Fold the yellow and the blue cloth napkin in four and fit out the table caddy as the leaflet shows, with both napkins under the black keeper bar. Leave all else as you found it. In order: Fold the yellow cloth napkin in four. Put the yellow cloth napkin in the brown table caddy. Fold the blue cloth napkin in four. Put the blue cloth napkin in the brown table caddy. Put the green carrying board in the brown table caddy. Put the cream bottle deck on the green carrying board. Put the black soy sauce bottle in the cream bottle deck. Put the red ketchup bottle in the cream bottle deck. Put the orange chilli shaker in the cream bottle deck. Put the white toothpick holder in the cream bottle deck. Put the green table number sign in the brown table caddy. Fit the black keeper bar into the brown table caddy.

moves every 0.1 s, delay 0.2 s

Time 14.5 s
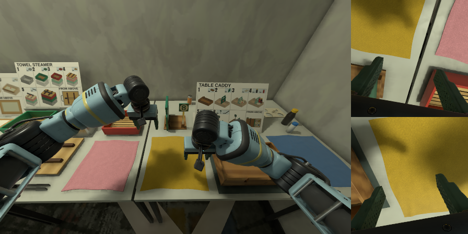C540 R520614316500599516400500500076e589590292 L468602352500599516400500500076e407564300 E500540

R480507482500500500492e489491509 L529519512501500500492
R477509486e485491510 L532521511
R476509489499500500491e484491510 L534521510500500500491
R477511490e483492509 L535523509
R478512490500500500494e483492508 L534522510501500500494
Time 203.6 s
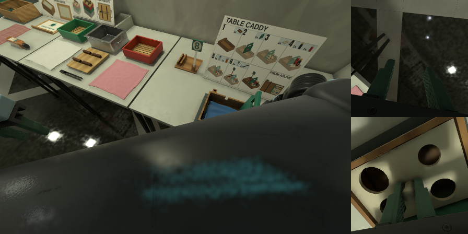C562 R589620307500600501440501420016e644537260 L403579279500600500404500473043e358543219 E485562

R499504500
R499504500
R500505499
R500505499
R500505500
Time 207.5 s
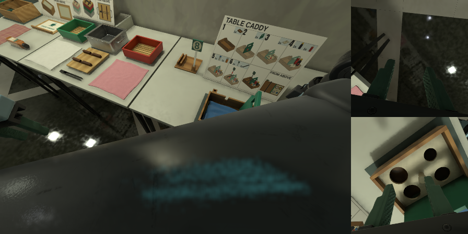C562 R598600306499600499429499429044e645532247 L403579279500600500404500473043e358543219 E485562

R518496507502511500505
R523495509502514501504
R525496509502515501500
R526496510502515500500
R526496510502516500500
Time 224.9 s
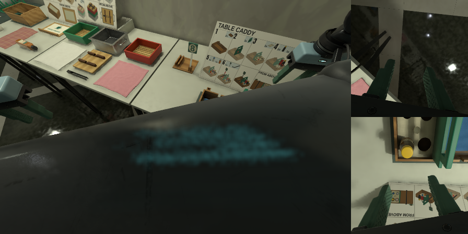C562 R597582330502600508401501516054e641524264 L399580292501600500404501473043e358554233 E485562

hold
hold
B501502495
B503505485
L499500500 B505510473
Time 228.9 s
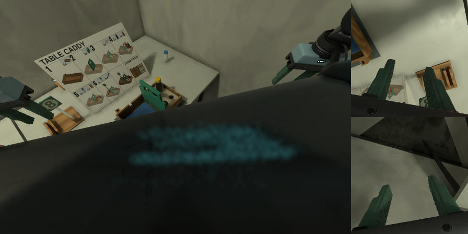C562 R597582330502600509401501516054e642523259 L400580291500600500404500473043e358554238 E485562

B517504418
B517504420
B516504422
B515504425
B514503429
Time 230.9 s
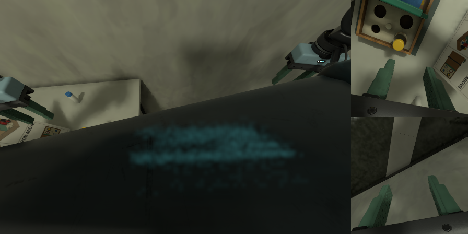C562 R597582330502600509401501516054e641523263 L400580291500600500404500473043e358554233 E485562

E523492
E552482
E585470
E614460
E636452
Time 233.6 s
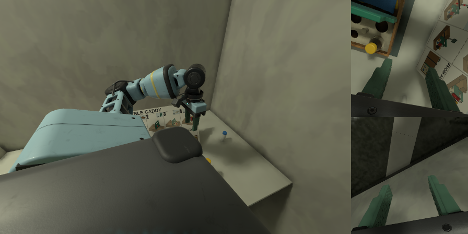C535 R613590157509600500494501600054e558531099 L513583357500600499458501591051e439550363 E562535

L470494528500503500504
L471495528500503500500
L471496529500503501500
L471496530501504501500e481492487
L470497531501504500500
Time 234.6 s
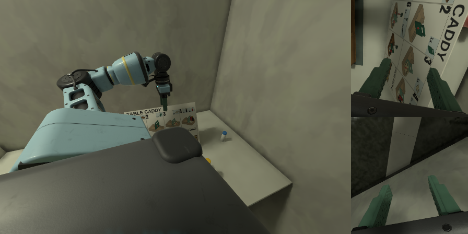C535 R613590157509600500494501600054e558531099 L480579389500600500471500596060e416538349 E562535

L472500530500505500500e498502499
L472500529501505500500
L472499529501504500500
L472501529500504501500
L473503530500505501505
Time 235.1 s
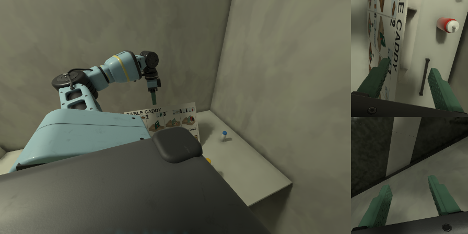C535 R613590157509600500494501600054e558531099 L465579405501600500479500598058e415539348 E562535

L474507531501505500500
L475510531501505500497
L478511527500505501500
L483511524500504501500
L488509519501503500500
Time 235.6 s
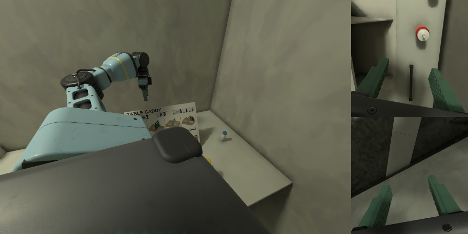C535 R613590157509600500494501600054e558531099 L450583422500600499490501599060e420541352 E562535

L493507513501502500500
L496503506
hold
hold
hold
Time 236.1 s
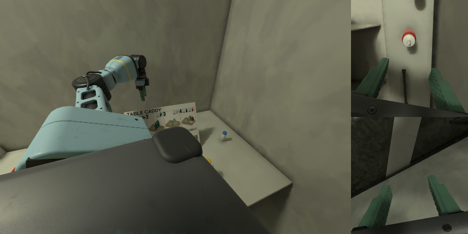C535 R613590157509600500494501600054e558531099 L447586427500600500492500600060e423542355 E562535

L500508501500500500503
L500516500500500500497
L500525499
L499531498500500500495
L500534498
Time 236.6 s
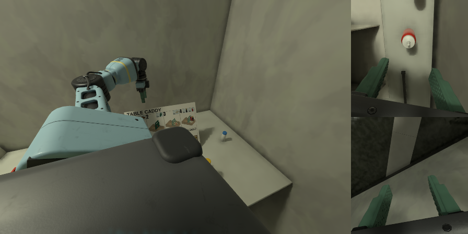C535 R613590157509600500494501600054e558531099 L447592427500600500492500600057e422542354 E562535

L501534499
L500534499501500500500
L499532498501500500497
L498524499500500500507
L499515499
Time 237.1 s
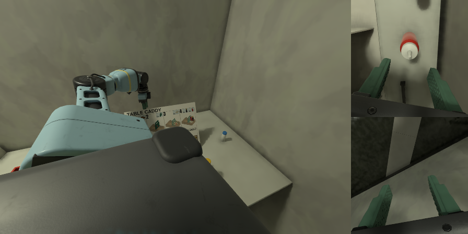C535 R613590157509600500494501600054e558531099 L447611426500600501492499600053e421543354 E562535

L500507500
L500502500
hold
hold
hold
hold
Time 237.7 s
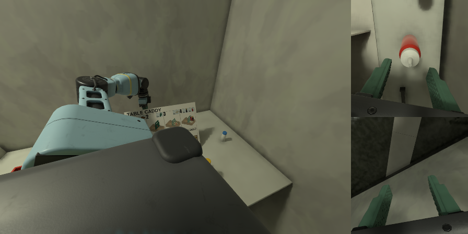C535 R613590157509600500494501600054e558531099 L446615426500600500492500600053e422544354 E562535

L500504500
L500508500500500500503
L500513500
L500517501500500500494
L499519501
L499518501
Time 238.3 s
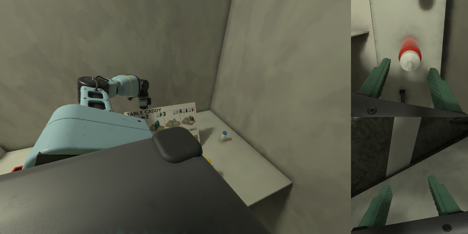C535 R613590157509600500494501600054e558531099 L446620426500600500492500600053e423545355 E562535

L499514500
L500508500
L500504500
hold
hold
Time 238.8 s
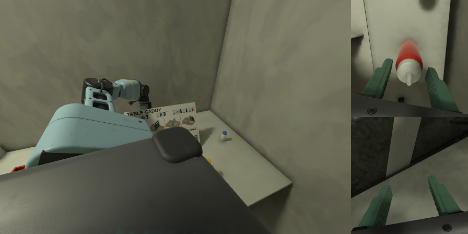C535 R613590157509600500494501600054e558531099 L446626426500600500492500600050e425547356 E562535

hold
L500499500500500500460
L500499500500500500460
L500500500500500500460
L500500500500500500466
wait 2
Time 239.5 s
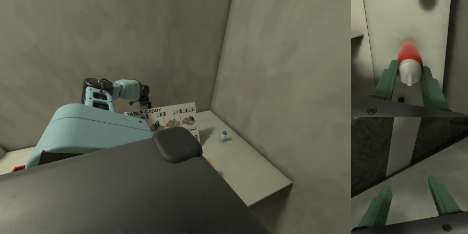C535 R613590157509600500494501600054e558531099 L446626426500600500492500600032e425547356 E562535

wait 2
L500493500
L500484500
L500474500
L500468499
L499465499500501500500e492496494
L500465499500502500500
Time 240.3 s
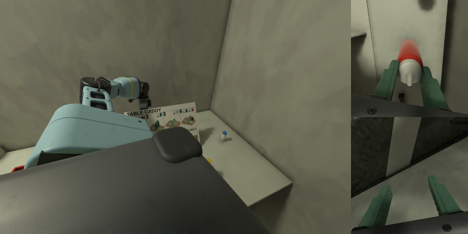C535 R613590157509600500494501600054e558531099 L446618426500600500492500600032e422544355 E562535

L501466499500503500500
L502467498500503500500
L502467498500503500500
L501466498500503500500
L500466498500503500500
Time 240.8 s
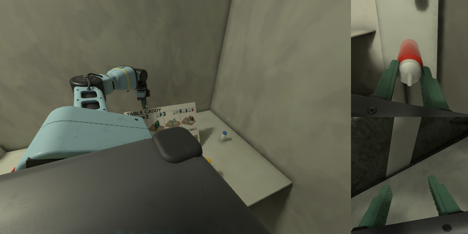C535 R613590157509600500494501600054e558531099 L446600425500600500496500600032e420542353 E562535

L499467498500502500500
L500467498500502500500
L501467497500503500500
L502467497500503500500
L502466497500503500500
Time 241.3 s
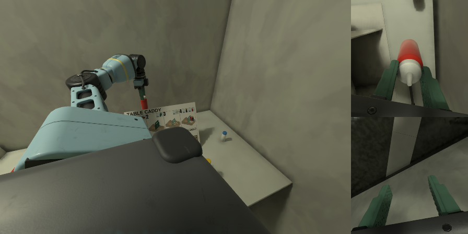C535 R613590157509600500494501600054e558531099 L446579424500600501502499600032e421541353 E562535

L502466497500503500500
L502467498500503500500e511496506
L501472498e509489503
L500477498500502500500e505484500
L500480499e503483499
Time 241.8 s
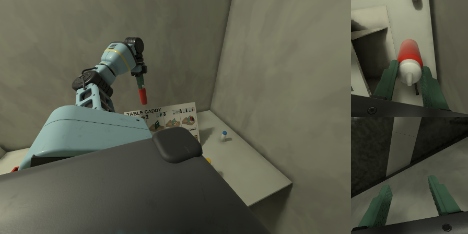C535 R613589157509600500494501600054e558531099 L447562422500600500507500600032e425538355 E562535

L499482499501501499500
L501491500500501500500
hold
L500498500
hold
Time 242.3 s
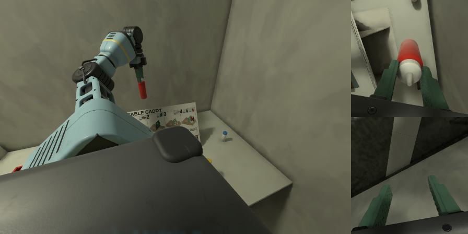C535 R614590157509600500494501600054e559532099 L448555423500600500509500600032e428533356 E562535

hold
hold
L505499496500503500500e497497497
L509499492500507500500
L513499487500511500500e492496494
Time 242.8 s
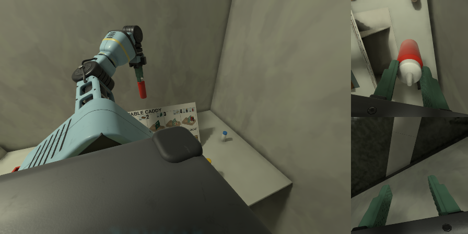C535 R614590157509600500494501600054e559532099 L448555422500600500510500600032e427533355 E562535

L516499484500514500500e490492491
L517499482500515500500e491490491
L518498483500515500500e492489491
L518498483500515500500e494488492
L517499483500515499500e494487491
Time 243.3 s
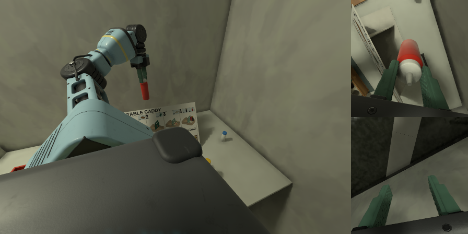C535 R613590157509600500494501600054e558531099 L455554414500600501532499595032e421528351 E562535

L518501482499516500500e496488492
L517498482499516500500e497486492
L517498483500515500500e498486493
L518500484500515500500e500487493
L518499483500515499500e501486493
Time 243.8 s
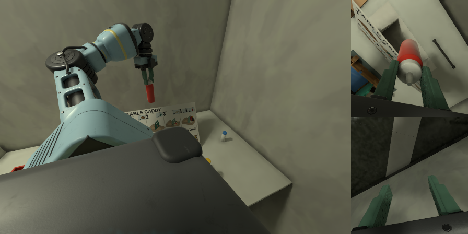C535 R613590157509600500494501600054e558531099 L465554405500600500558500581032e420522347 E562535

L518499482499515500500e501487494
L518498482500515500500
L519498483500515500500
L519501483499515500500
L518501483500515500500e502501501
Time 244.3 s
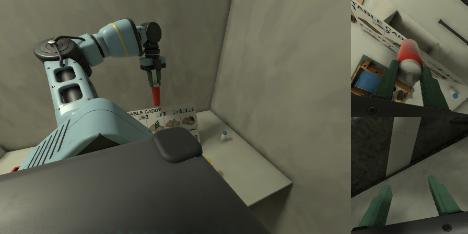C535 R614590157509600500494501600054e559531099 L476554395500600501581500559032e421517345 E562535

L517501483500515499500
L515501483500515499500
L514502484500515500500e502496500
L514504485500515500500e504489497
L515504485500515500500
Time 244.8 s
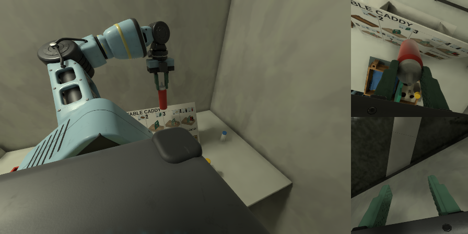C535 R613590157509600500494501600054e558531099 L485555386500600501594500534032e421517345 E562535

L515504484499515500500
L515503485500515500500
L515504485500515500500
L515504485500515500500e505502505
L515504485499515500500
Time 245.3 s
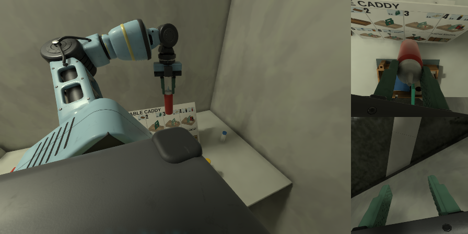C535 R613590157509600500494501600054e558531099 L492557378500600501600500508032e424517347 E562535

L515504484499515500500
L515505484500515499500
L515505484500515499500
L514505484500515500500
L514507484500515500500
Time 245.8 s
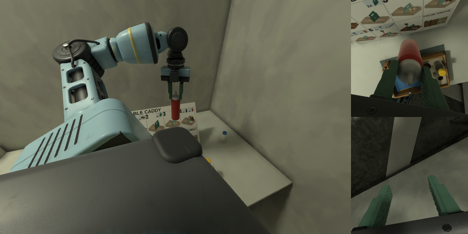C535 R613590157509600500494501600054e558531099 L500560370500600500598500480032e428519351 E562535

L514508483500515500500
L513510482500515500500
L512511482500515500500
L513511482499515499500
L513510482499515500500
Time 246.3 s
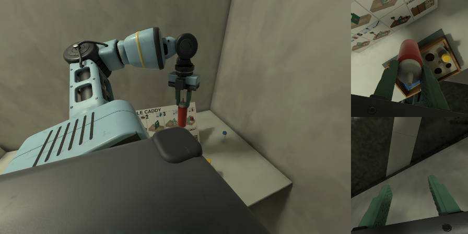C535 R613590157509600500494501600054e558531099 L508564361500600501588500453032e432519353 E562535

L513510481500515500500
L512511481500515500500
L512511481500515500500
L511510481500515500500
L511511481499515499500
